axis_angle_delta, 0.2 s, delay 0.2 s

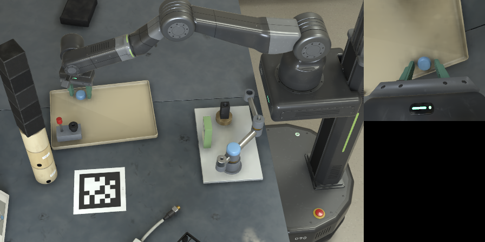R 810 -66 779, 0 0 -100, 96 -27 0, 52. Base. Camera 616 1306 2353, -7 -61 -79, -99 10 1

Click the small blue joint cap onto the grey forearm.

position: 0.0 0.0 0.0; gripper: 1.2
base: 0.0 0.0 0.0
